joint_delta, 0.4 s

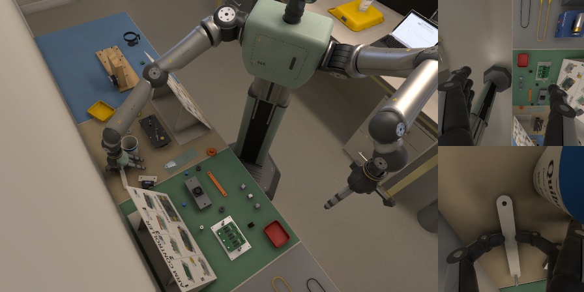R joints 70 35 -110 29 -59 18 -39, 595 -501 864, 0 0 -100, -66 75 0, 14, tips 0 -19 128, 23 97 134, 0 14 130, -23 97 134. L joints 144 35 -144 85 -79 43 -96, 559 364 1327, 0 0 -100, 77 -63 0, 126, tips 0 76 145, 23 -74 147, 0 -74 147, -23 -74 147. Torso joints 899. Base. Camera 1077 73 2160, -52 -14 -84, -38 92 8

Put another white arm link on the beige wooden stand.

R512525517549493467510486t500513493i500493505m500479487r500492506 B500500500
